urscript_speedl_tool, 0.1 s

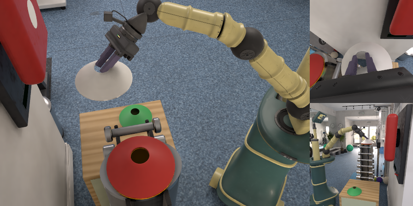R -164 564 630, -66 64 -39, -50 0 86, 24. Camera 1840, 0 76 65, 100 0 0

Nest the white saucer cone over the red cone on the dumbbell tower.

speedl(in_tool([0.034, -0.165, -0.022, 0.09, 0.00, -0.07]), a=5)
rq_move(185)
